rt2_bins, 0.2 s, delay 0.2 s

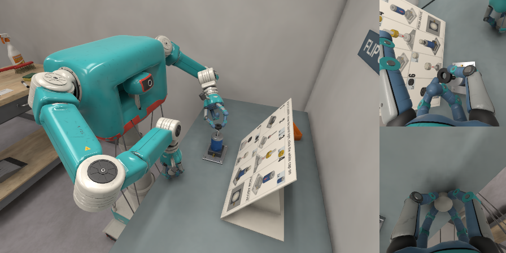R 312 -113 876, 1 0 -100, -99 10 -1, 28, tips 0 -20 123, 22 0 123, 0 21 123, -20 0 123. L 423 84 1016, 50 -57 -66, -74 -68 2, 25, tips 0 21 123, 98 0 106, 0 -18 125, 17 0 79. Base. Camera 611 -556 1481, -36 73 -58, 90 44 0

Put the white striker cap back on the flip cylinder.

0 128 129 153 128 128 128 229 128 128 128 128 128 128 128 128 128 128 128 128 128 128 120 128 128 128 234 128 128 128 128 128 128 128 128 128 128 128 128 128 128 128
